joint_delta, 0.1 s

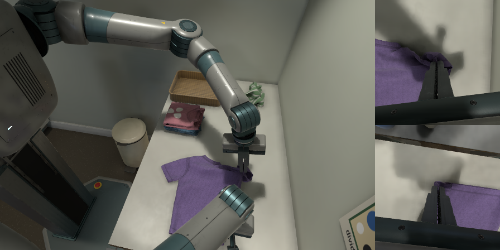R joints 72 20 -94 71 -103 75 -36, 688 -110 28, 0 0 -100, -100 1 0, 3. L joints 80 21 -99 74 75 -70 -33, 739 117 88, 17 0 -99, 99 -1 17, 3. Torso joints 778. Base. Camera 624 -321 772, -13 66 -74, 98 19 -1

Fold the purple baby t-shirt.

R500500499500499501500499 L500501501500501500499503 B500500500
